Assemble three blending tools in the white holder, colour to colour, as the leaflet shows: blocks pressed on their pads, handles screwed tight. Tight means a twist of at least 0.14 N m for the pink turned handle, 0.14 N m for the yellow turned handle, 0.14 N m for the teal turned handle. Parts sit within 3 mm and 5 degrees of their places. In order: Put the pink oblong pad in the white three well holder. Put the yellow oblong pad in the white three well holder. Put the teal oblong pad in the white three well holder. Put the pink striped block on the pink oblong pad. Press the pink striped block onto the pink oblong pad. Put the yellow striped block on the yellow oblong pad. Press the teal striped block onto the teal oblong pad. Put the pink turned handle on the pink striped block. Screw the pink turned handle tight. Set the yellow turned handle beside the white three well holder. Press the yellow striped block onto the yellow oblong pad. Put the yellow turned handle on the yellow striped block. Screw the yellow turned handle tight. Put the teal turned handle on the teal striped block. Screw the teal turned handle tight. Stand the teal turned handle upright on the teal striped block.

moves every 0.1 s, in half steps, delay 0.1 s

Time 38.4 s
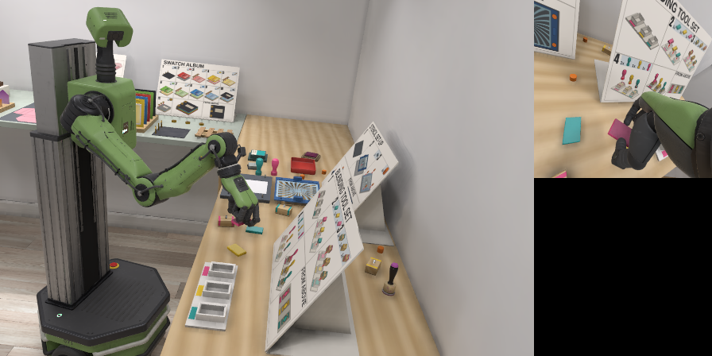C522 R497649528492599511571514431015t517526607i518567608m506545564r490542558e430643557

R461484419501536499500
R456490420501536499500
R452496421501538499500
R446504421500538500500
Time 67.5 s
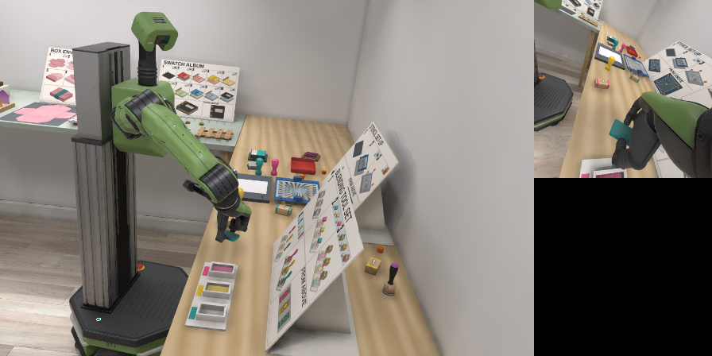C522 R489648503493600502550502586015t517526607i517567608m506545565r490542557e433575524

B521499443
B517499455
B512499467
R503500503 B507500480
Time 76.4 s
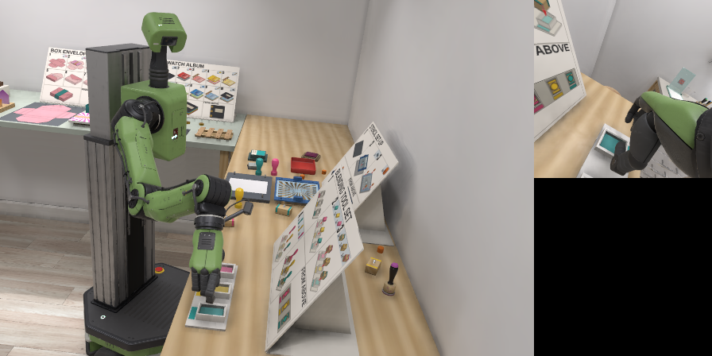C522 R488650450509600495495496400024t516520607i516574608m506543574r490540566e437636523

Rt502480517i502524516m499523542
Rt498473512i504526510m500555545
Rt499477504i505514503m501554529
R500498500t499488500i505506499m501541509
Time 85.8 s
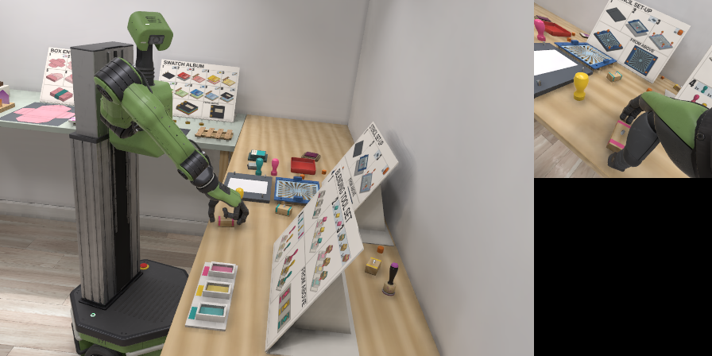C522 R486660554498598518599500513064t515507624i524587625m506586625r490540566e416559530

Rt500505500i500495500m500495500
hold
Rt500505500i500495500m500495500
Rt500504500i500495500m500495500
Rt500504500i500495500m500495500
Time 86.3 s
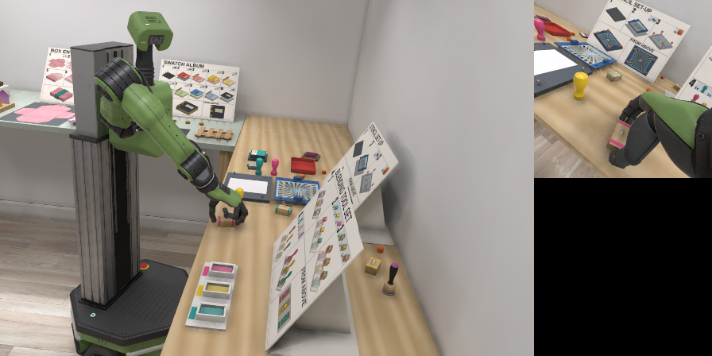C522 R486660554498598518599500513053t515512624i524581625m506580625r490540566e416559530

Rt500504500i500495500m500495500
Rt500504500i500495500m500495500
Rt500499500i500499500m500499500
Rt500506499i500498500m500498499r500500499
Rt501514498i499496499m500495498r500500497
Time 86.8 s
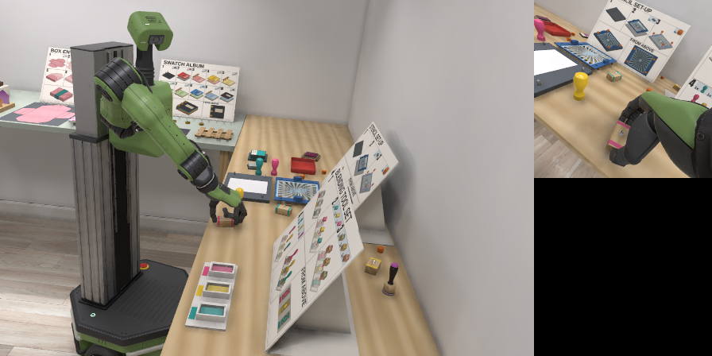C522 R486660554498598518599500513048t515513624i524577625m506576626r490540566e416559530

Rt501519497i499493499m500492498
Ri499492499r500500497
Rt501517497i499490499m500490498r500500497
R500496500503500500500
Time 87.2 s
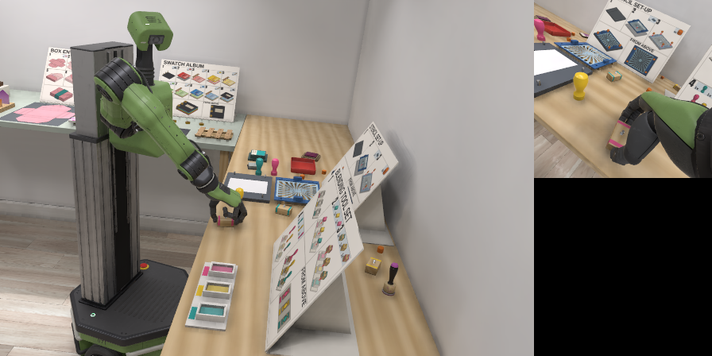C522 R486660554498598518599500513045t515516624i523577625m506576625r490540563e416559530

R501490499506500500500r500500497
R503480497511500500500r500500497
R503470494518500502500
R505458482523500503500i500492499r500501497
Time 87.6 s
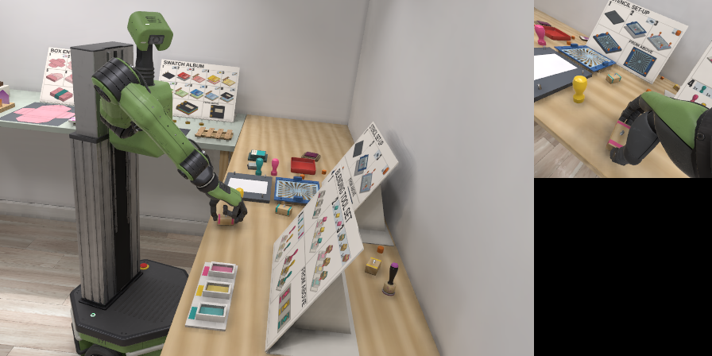C522 R487658554498598522599500513045t515516624i523576625m506576625r490541559e414559530

R511448459521498502500
R515448438516498502500
R517454420506500500500r500501499
R516462407
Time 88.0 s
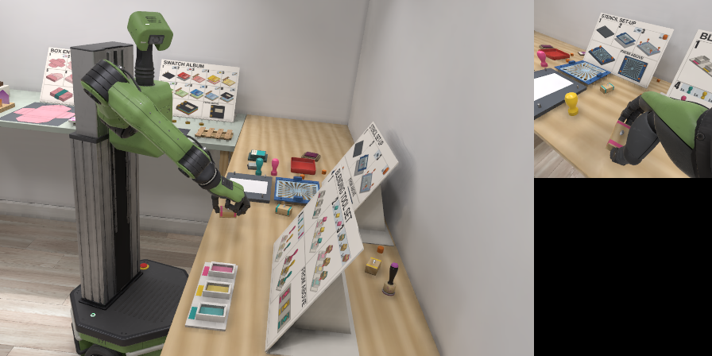C522 R488648547496594535599499513045t515516624i524576626m507576625r490541557e409560528

R513468398496502499500
R508476395493504498500
R505488395490506498500
R499506401489508500500
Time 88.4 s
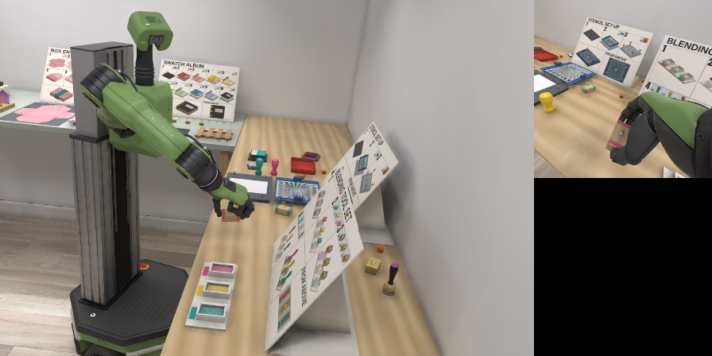C522 R491641526497594534599498512045t515516624i524576626m507576625r490542556e409563526

R495524411487508501500
R490530426487508501500
R491526445490506501500
R494516467
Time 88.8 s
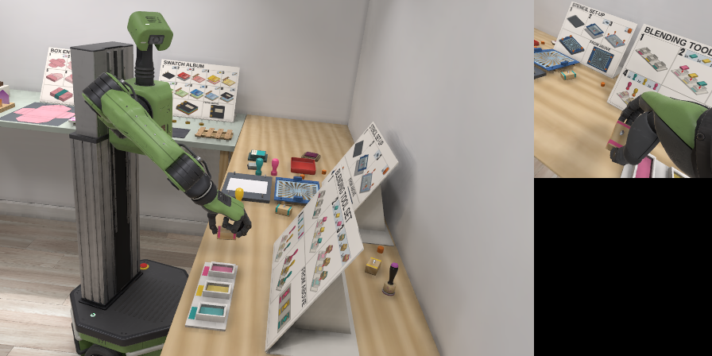C522 R490646506499597526600499506045t515516624i524576626m507576625r490542556e411569524

R497506486
hold
hold
hold
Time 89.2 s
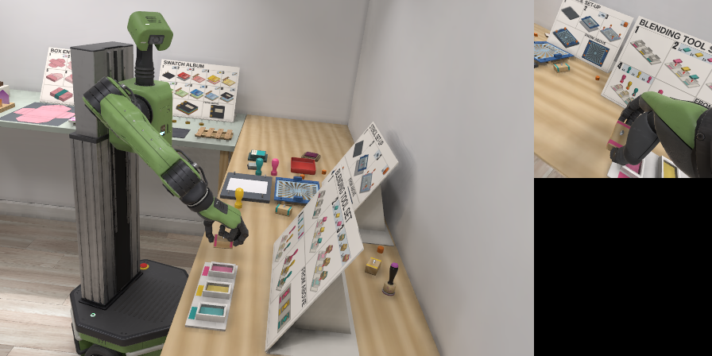C522 R489647503499597524600500505045t515516624i524576626m507576625r490542556e412570523

B504500496
R501500501500500500500 B516500486
B530499475
R504504496 B537499473
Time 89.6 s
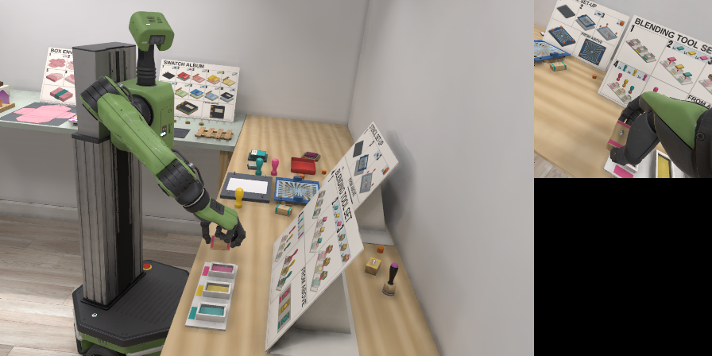C522 R487646496501597524600500500045t515516624i524576626m507576625r490542556e411570521

B533500480
B518500491
hold
R494494506
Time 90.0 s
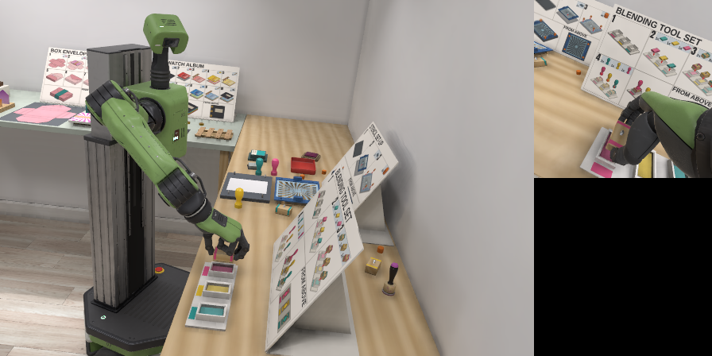C522 R491647489501597524600500496045t515516624i524576626m507576625r490542556e415570517

hold
hold
hold
hold
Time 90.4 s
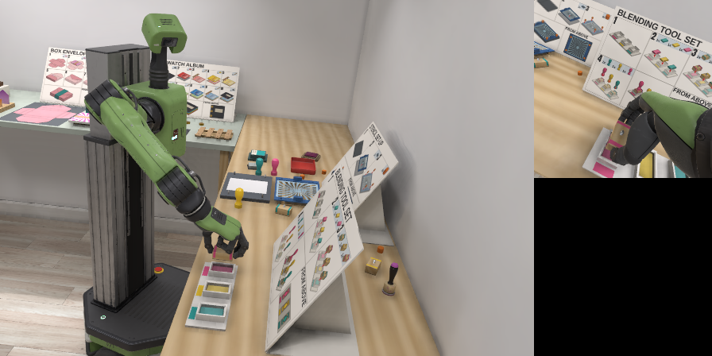C522 R490647489501597524600500496045t515516624i524576626m507576625r490542556e414570517

hold
hold
hold
R503512500497500500500
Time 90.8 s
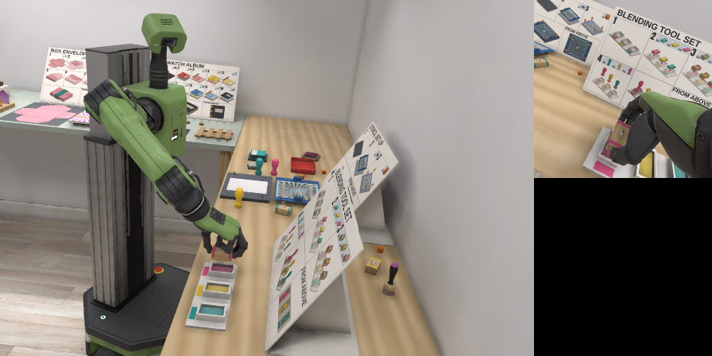C522 R489647489501597524600500496045t515516624i524576626m507576625r490542556e414570517

R504522501493500501500
R504528504493500501500
R503524503494500500500
R501514501
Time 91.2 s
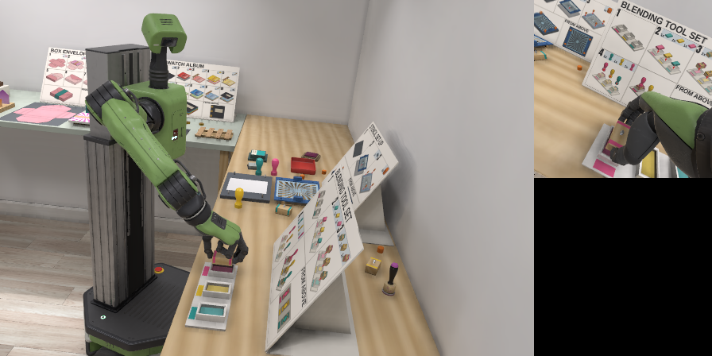C522 R490652489501598520600500496045t515516624i524576626m507576625r490542556e415570517

hold
R501502501500500500500t502518497i499491498m499491498r500501500
hold
R500500500
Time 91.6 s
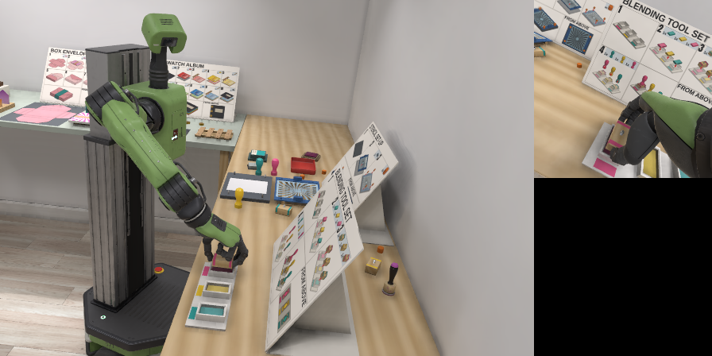C522 R490653490501598519600500496045t515516624i524576625m506576625r490543556e415571517

R500498500500500500500
R500500500
R500504500
R500506500499500501500
R500506500
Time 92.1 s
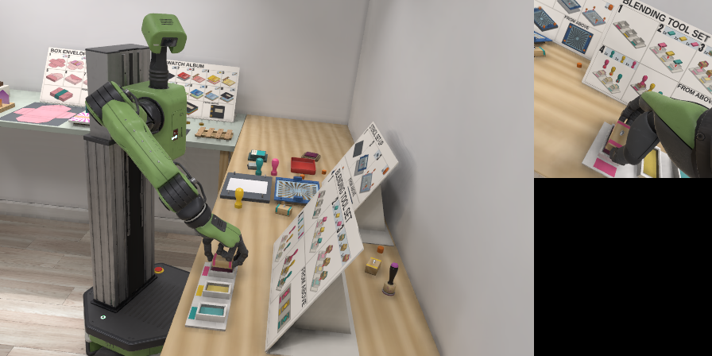C522 R490653489501598519600500496045t516516624i524576625m506575625r490543556e415571517

R500506500
R500506500
R500506500499500501500
R500506500
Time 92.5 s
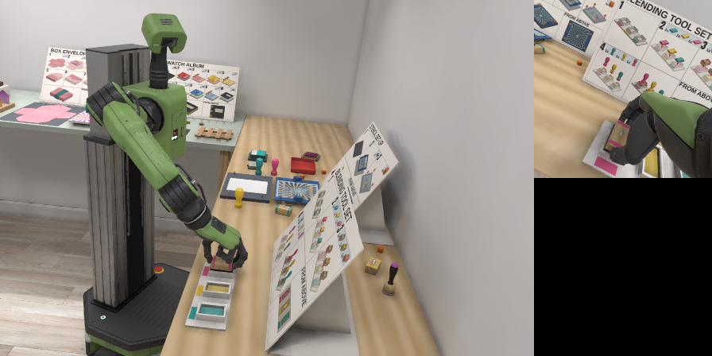C522 R490655489500598518600501495045t516516624i524576625m506575625r490543556e416571517

R500506500
R500506500499500499500
hold
R500502500500500500500
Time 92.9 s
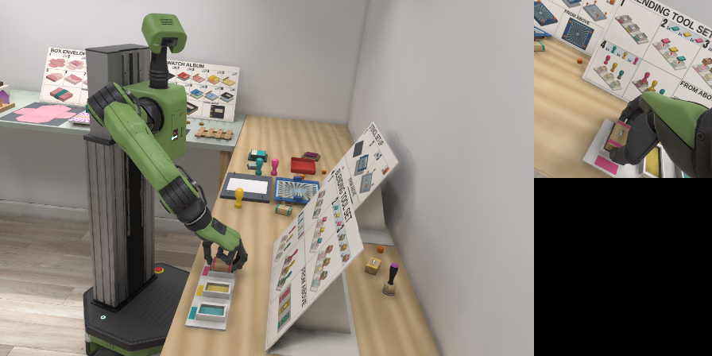C522 R490656489500599517600501496045t516516624i524576625m506575625r490543556e416571516

Rt500518497m500492498
hold
hold
hold
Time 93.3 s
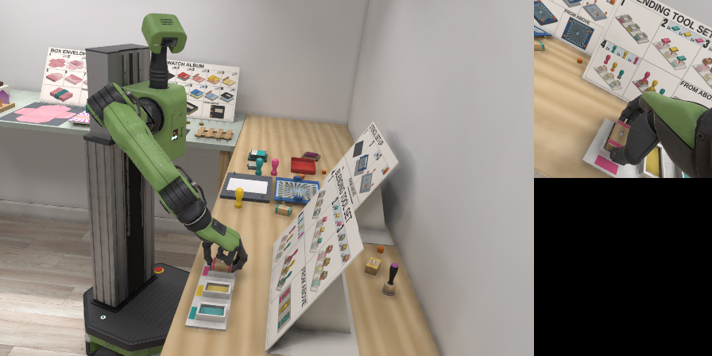C522 R490656489500599517600501495045t515516624i524576625m506576625r490543556e416571517

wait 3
R499500501t500509499i500496499m500496499
R499498501t501500500i500499500m500499500
R499490501503500500500t500498500i500501500m500501500
R499484501504500499500t500497500i500503500m500503500
R499478501506500500500t500497500i500504500m500504500
R500478500506500500500t500502500i500496500m500495500r500497510
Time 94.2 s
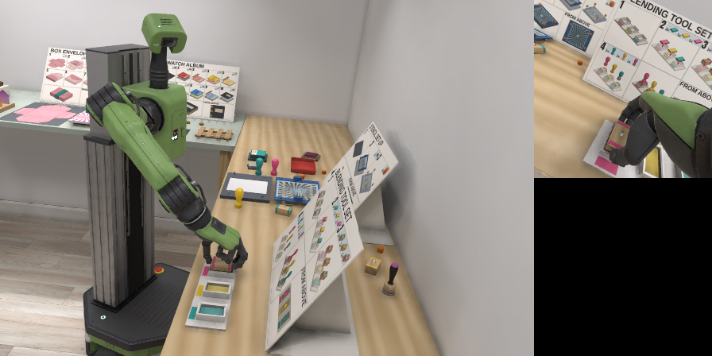C522 R490654490500598519600501496049t515513624i524577625m506577626r490543556e415571517

R499486501t500502500i500488500m500488500
Rt500501500
Rt500507500i499500500m500499499
R499500501500500500500t500515498i499499499m500498498r500500498
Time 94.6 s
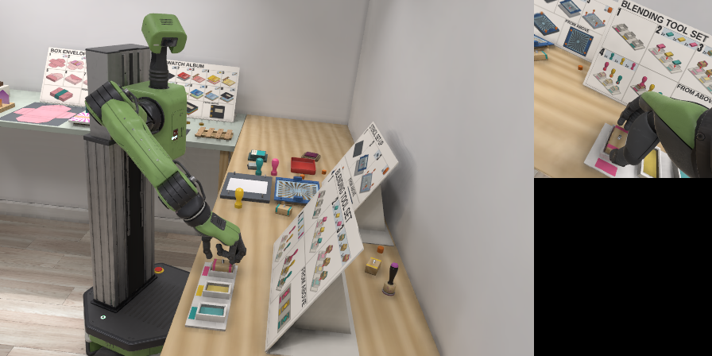C522 R489651490500598522600501496040t515514624i524569625m506569626r490540565e415571517

R499502499t500507500i500498500m500498500r500500501
R499504499t500500501i500499500m500499500r500500501
R499508499t500503500i500497500m500497500r500501500
R500510500497500500500t500502500i500498500m500499500r500500501
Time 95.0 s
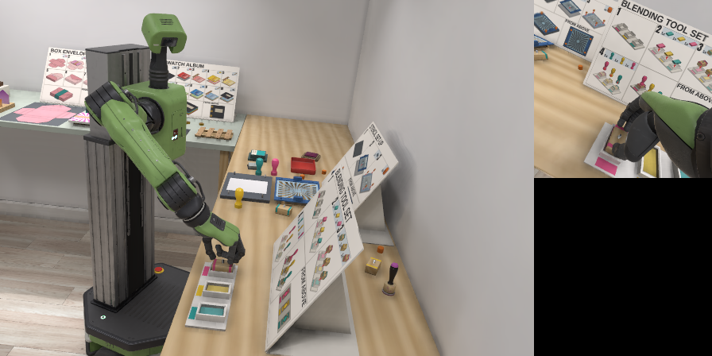C522 R489652490500598521600501496030t515523624i524568625m506568625r490540566e415571517

R500510500t500504499i500499500m500499500r500499500
R501510501t500508499i500497500m500497500r500500499
R501512501499500501500t501514497i499494499m500494499r500500497
R499514501t501515496i499493498m500493498r500500497
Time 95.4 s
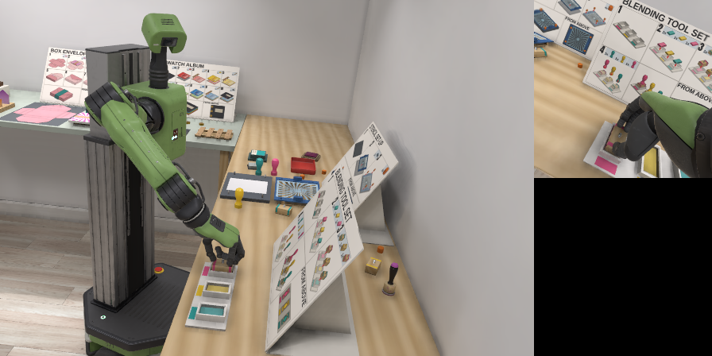C522 R489653489501598520600500496025t515526624i523567625m506566624r490540566e415571517

R499514501t501511497i499494498m499495499r500500497
Rt499490503i501505501m500506503r500500502
Rt499486504r500500503
Rt499484504m500511505
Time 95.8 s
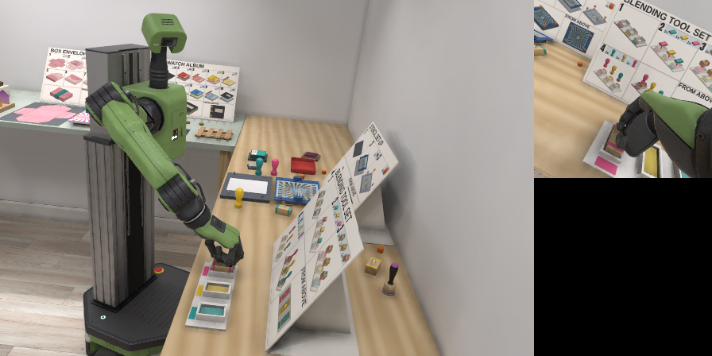C522 R490654490500598519600500496009t516537622i523562624m506559621r490540564e415571517

R499510501501500501500t498485503m500512505
R499514501t498486502m500512505
R497518500500500500500t498487502m500512505
Rm501512505
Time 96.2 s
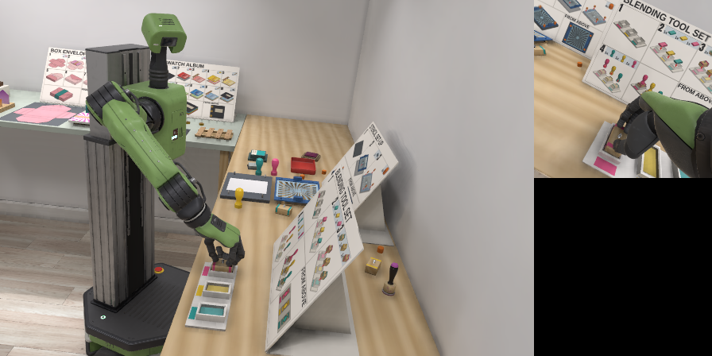C522 R490653489500598518600501496022t516528624i524567625m506563623r490540566e416571517

R496518501501500501500t498490501m501513505
Rt498491501m501513505
hold
Rt498496501m500513506
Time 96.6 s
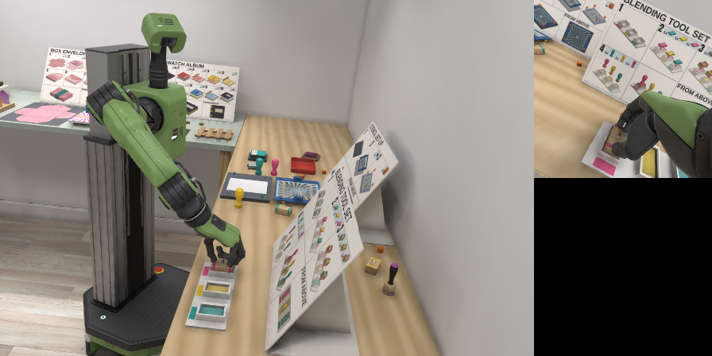C522 R490653489500598517600500496030t515520625i524567625m506565624r490540566e416571517

R497514503t500506500m500514506
R497502503507498502500t501508499
R499484504510498502500t501499499i500508501m500523505
R500458503513498502500t501488499i500516500m500532501
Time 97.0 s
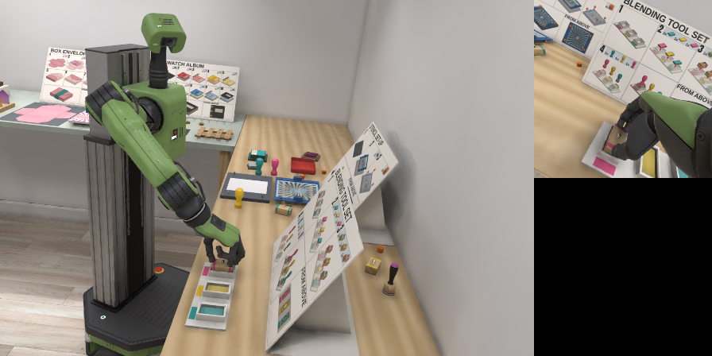C522 R490652489501598518600500496029t514523625i524567625m506567626r490540566e415571517

R503434511513494499500t500486499i500516500m500519497
R505418531510488493500t500490500m500500497
R507416551507482490500m500491498
R506420561507478490500m500491499
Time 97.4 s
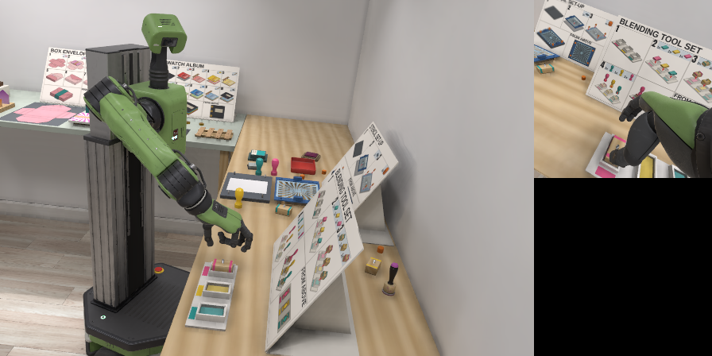C522 R490641492501597526600498501062t515511624i524583625m506593626r490540566e413567518

R504420565504476490500
R499420565503476489500
R490420565503476489500m500499500
R486420566502476490500
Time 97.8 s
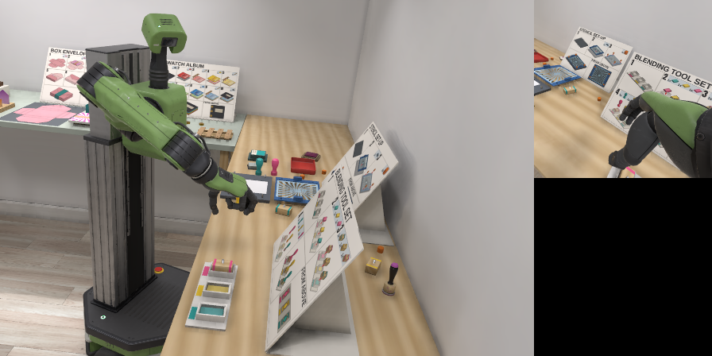C522 R492624505504596529598491517060t515509625i524584625m506585625r490540566e408560522

R482420568502476490500
R475420572500474492500
R467424573500474492500
R462428570499474493500
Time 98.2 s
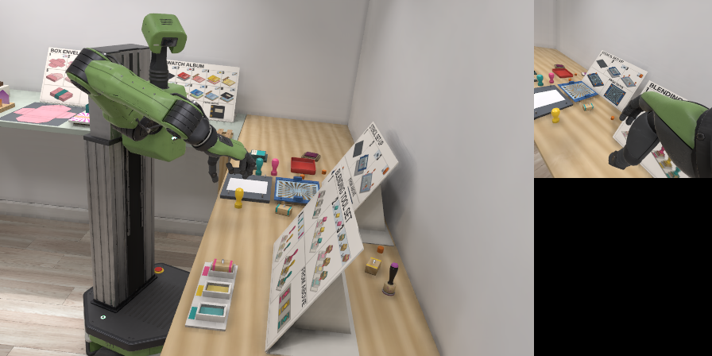C522 R487605521505595530592483536059t515509625i524584625m506584625r490540566e399551528

R456432570497474491500
R451436570496472493500
R445440570496472493500
R441446571494472494500
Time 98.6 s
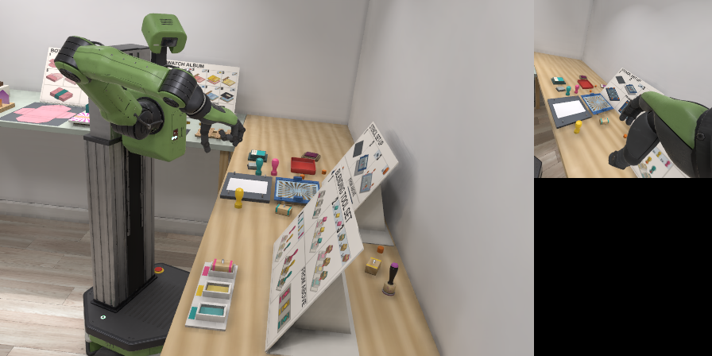C522 R479592534505596529583480552059t515509625i524584625m506584625r490540566e392548532

R438452568492472494500
R438460565492474494500
R442470555493478496500
R454480542494484497500
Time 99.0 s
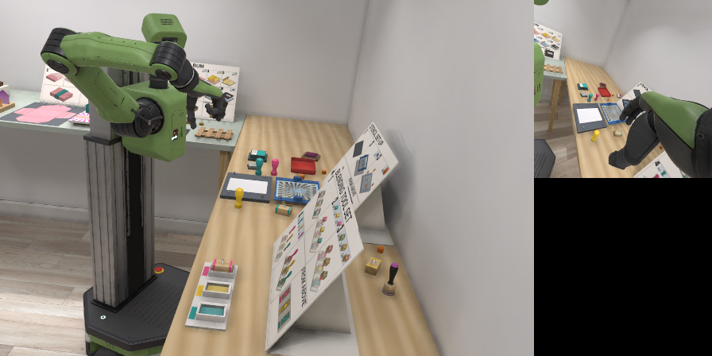C522 R465581550505597523569480569059t515509625i524584625m506584625r490540566e379545539

R470486526496490499500
R486494511
hold
R500502500
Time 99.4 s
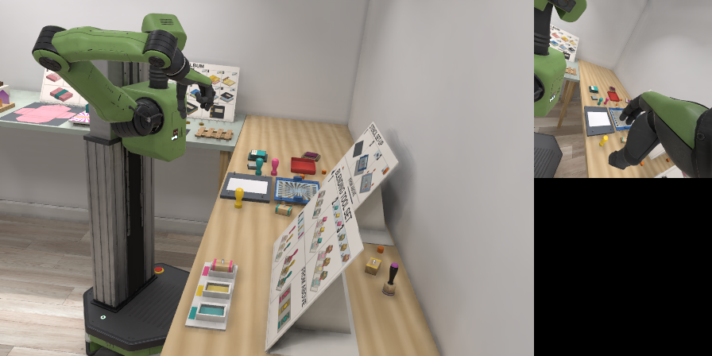C522 R460578554504598521564482574059t515509625i524584625m506584625r490540566e375545541

hold
R500498500
R500486500e501484499
R500470500e501468499
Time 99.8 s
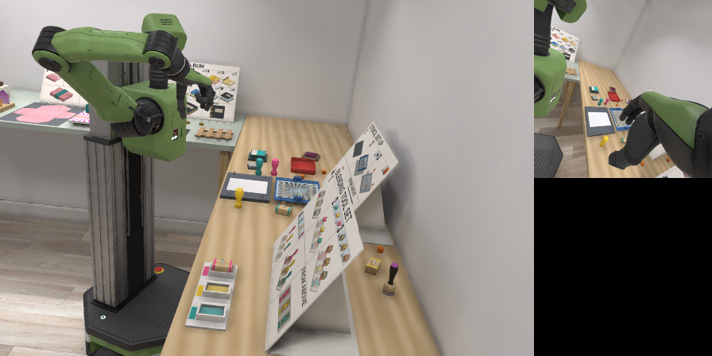C522 R460578554504598521565481574059t515509625i524584625m506584625r490540566e375545541

R501460501e501458499
R501466501e501464499
R501482501e501478499
hold
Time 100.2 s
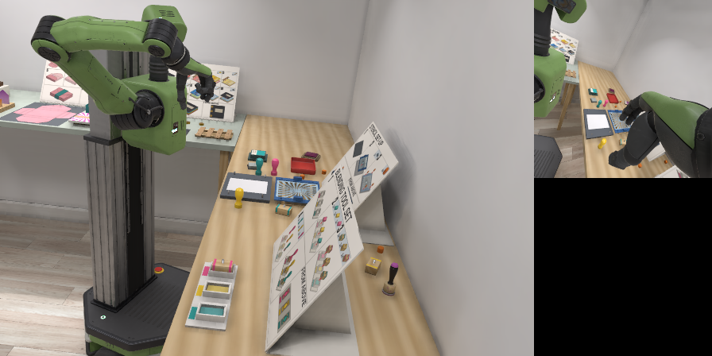C522 R460572554504598521565481574059t515509625i524584625m506584625r490540566e375538541

hold
hold
hold
hold
B500500496
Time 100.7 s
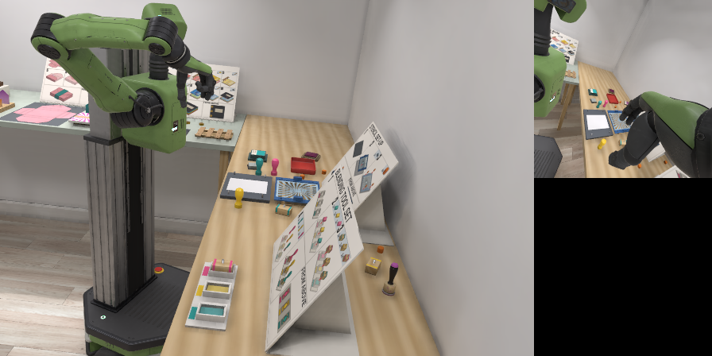C522 R460571554504598521565481574059t515509625i524584625m506584625r490540566e375538541

B500500490
B500500483
B500500477
B500500471
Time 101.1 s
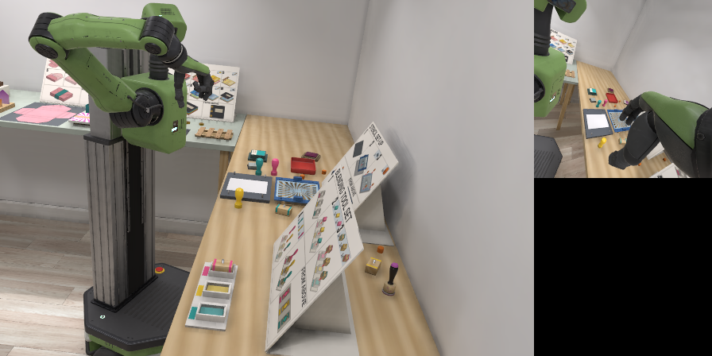C522 R458571553505598521566481572059t515509625i524584625m506584625r490540566e373538541

B500500465
B500500459
B500500454
B500500449
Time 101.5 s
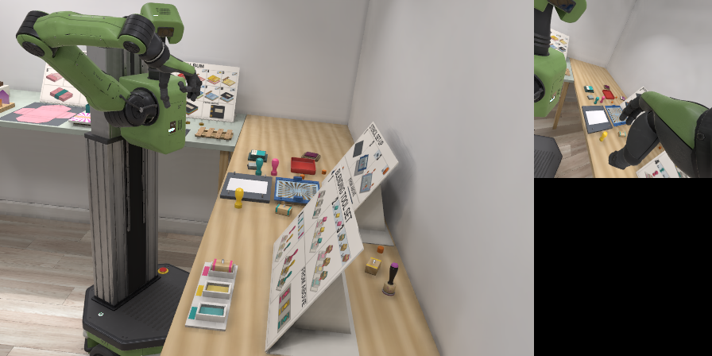C522 R449571548507598520573481566059t515509625i524584625m506584625r490540566e363538545

R500498500 B500500444
B500500439
B500500434
B500500430
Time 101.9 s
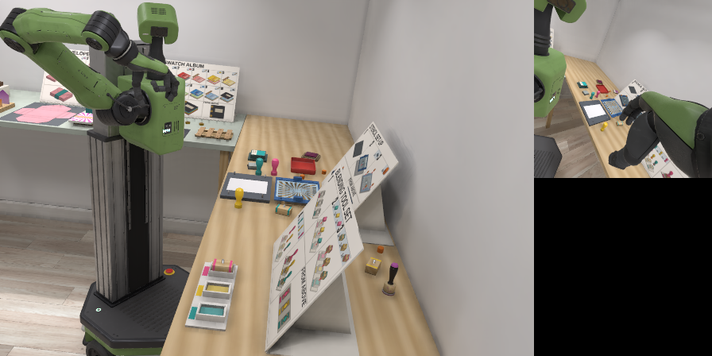C522 R431571542510598519584481551059t515509625i524584625m506584625r490540566e344538556

B500500427
B501500424
B501500421
R500500500 B500500418
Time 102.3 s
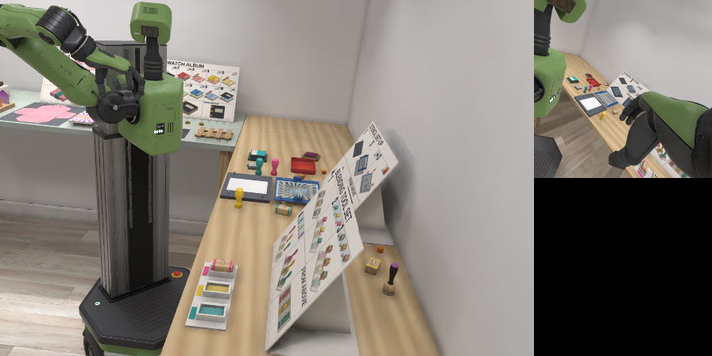C522 R409571539514598516593481532059t515509625i524584625m506584625r490540566e327538571

B500500416
B500500413
B500500412
B500500411
